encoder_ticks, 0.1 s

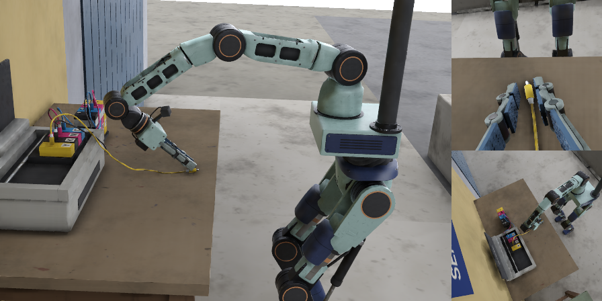R joints -14 74 -2 51 -3 102 -5, 477 81 36, -70 -24 -67, -32 95 -1, 24. Torso joints 356. Base. Camera 370 1741 737, 0 -93 -37, -100 -1 4
1893,2889,2030,2633,2011,3214,1991,24,356,0,0,2048

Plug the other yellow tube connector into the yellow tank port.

1893,2898,2031,2626,2012,3210,1992,21,356,0,0,2048
